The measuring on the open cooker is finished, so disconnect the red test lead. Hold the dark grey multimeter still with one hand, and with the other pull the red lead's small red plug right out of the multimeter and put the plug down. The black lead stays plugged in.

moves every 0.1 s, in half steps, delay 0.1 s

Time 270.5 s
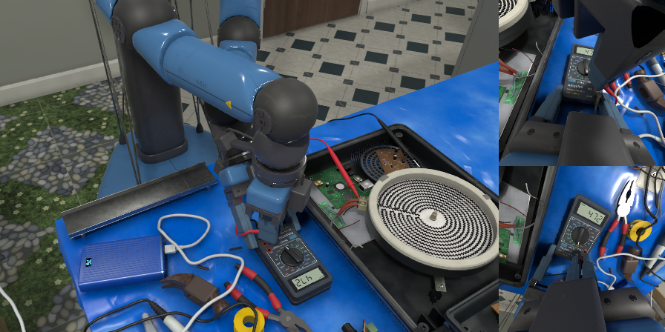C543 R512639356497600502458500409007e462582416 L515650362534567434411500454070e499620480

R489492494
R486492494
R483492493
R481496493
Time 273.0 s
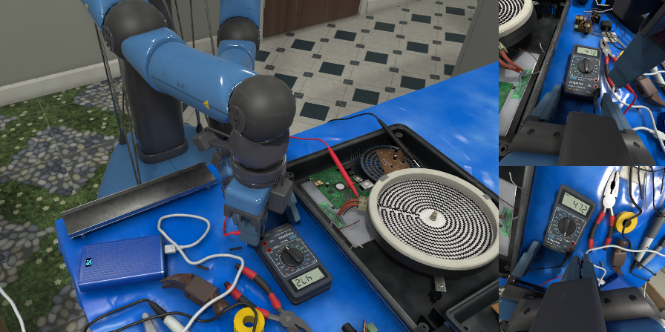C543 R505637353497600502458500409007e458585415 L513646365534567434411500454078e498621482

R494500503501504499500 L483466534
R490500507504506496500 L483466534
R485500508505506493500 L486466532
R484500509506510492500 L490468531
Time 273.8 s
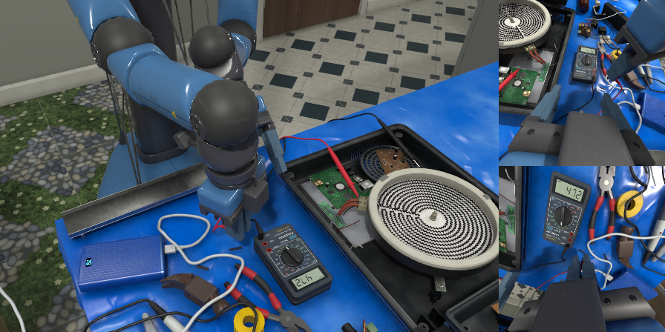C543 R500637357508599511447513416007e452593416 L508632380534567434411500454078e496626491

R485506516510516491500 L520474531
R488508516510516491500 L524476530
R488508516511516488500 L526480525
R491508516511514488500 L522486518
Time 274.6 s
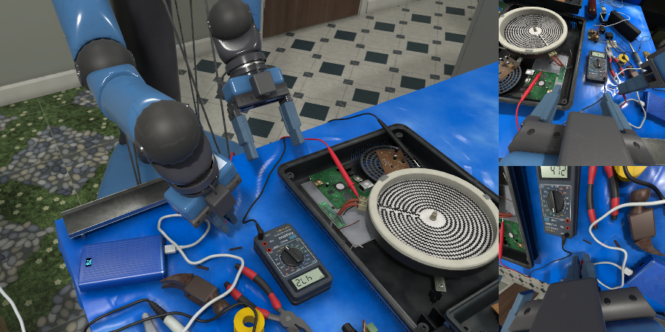C543 R495641364528593522433536435007e442604419 L516625389534567434411500454078e499629495

R498512513512514489500
R499514511512516489500
R501514510511516488500
R502514509511514488500
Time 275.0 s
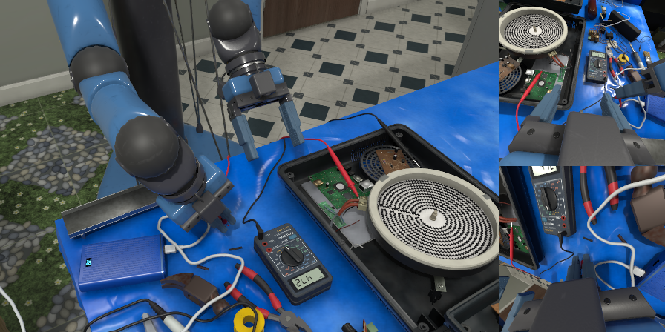C543 R495644366539588526430547446007e438608421 L516625389534567434411500454078e499629495

R503514506510512491500
R503512503507510493500
R501510501505510493500
R501506501503508495500
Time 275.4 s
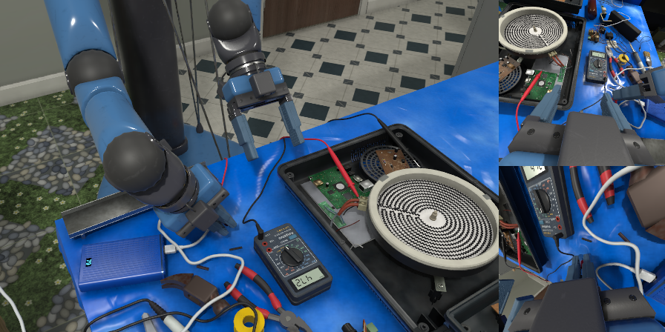C543 R495647367547584528429555456007e435611422 L516625389534567434411500454078e499628495

R503504500503504497500
hold
hold
hold
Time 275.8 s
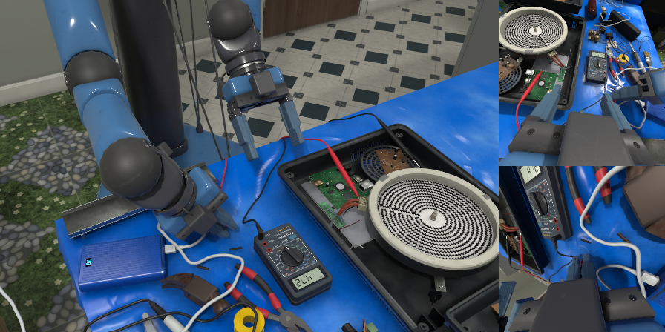C543 R496648367550582528429557459007e434612423 L516625389534567434411500454078e499628495

R499500501
R499500501500500500514
R500500500500500500511
R500500500
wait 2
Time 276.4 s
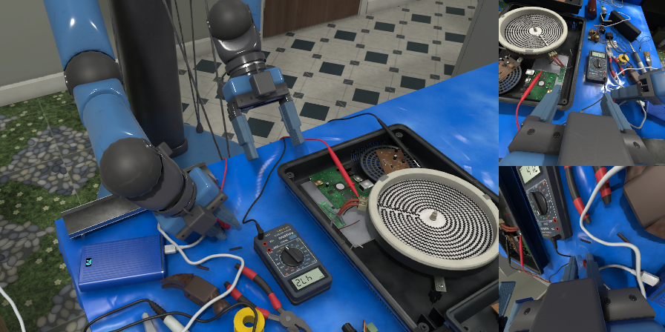C543 R496648367550582528429557459018e434612423 L516625389534567434411500454078e499628495

hold
hold
hold
hold
R497500500
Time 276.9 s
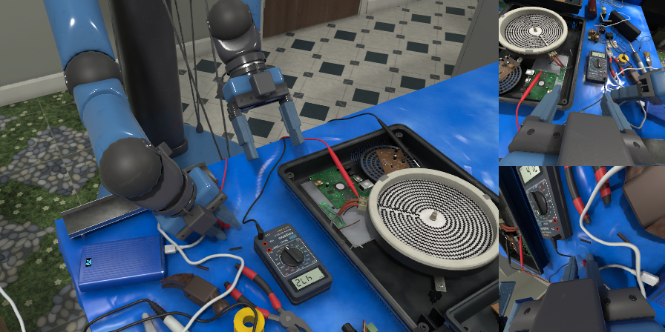C543 R496648367550582528429557459018e434612423 L516625389534567434411500454078e499628495

R495500497
R495500494
R495498494
R493496493
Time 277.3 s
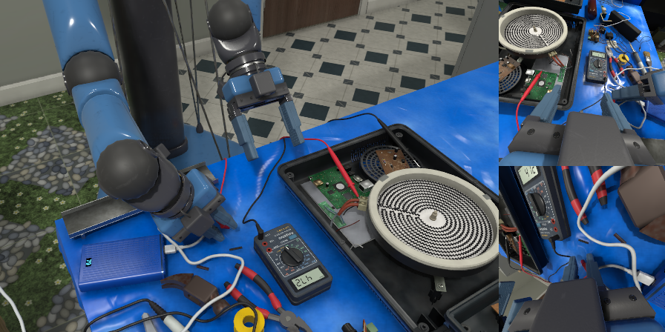C543 R495648367550582528429557459018e434612423 L516625389534567434411500454078e499628495

R492492494497500500500
R492488494494500500500
R490486492490500498500
R489482491487502498540
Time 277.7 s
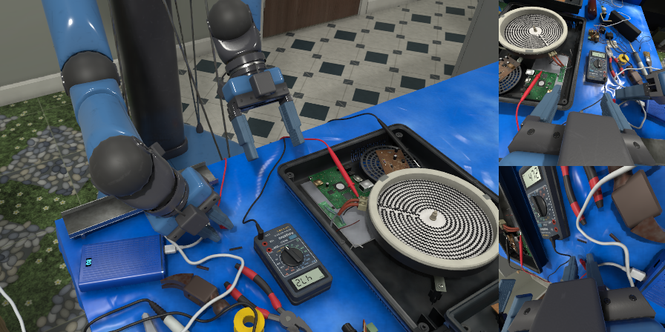C543 R493646365550583526429556457018e433612422 L516625389534567434411500454078e499628495

R484474488486502499540
R477468486483502499540
R474462486479502497540
R472460487479500497530
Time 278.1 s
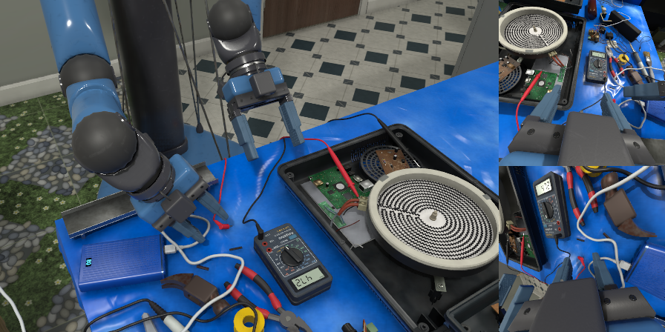C543 R489640362551585515429551452047e431614424 L516625389534567434411500454078e499628495

R470458487479500497500
R471458489479502497500
R472460490482502498500
R475462490485500498500
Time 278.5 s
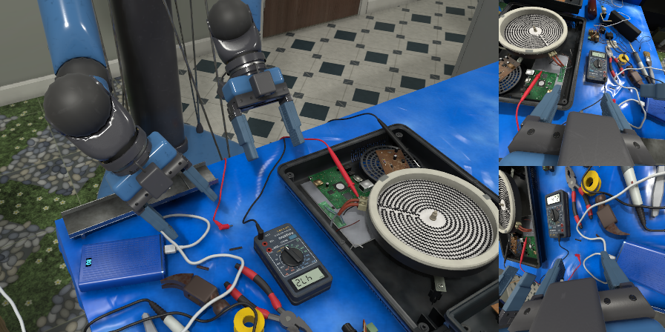C543 R482631360553585500429544445070e427617427 L516625389534567434411500454078e499628495

R479470492486500499500
R485480495490500498500
R493490498496500498500
hold
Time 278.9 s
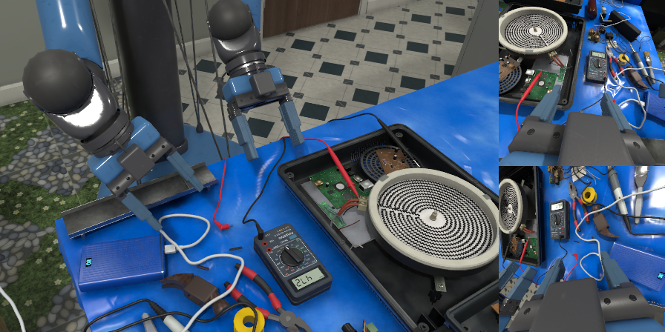C543 R478625358554584492430540441070e425618427 L516625389534567434411500454078e499628495

R500500500
hold
hold
hold
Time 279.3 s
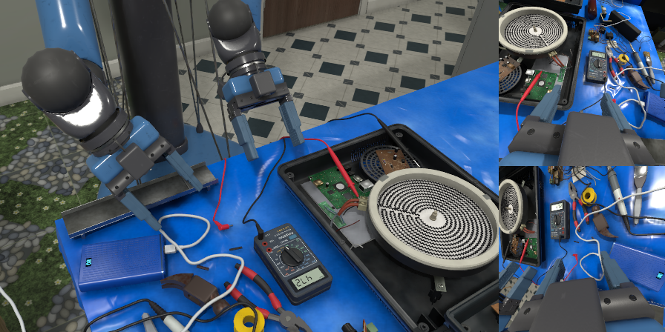C543 R478625358554584492430540441070e425618427 L516625389534567434411500454078e499628495

hold
hold
hold
hold
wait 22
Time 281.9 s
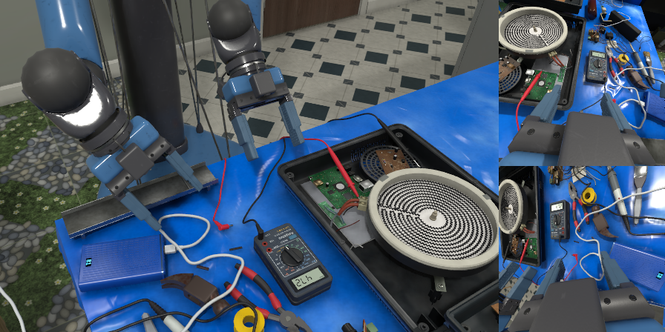C543 R478625358554584492430540441070e425618427 L516625389534567434411500454078e499628495

done
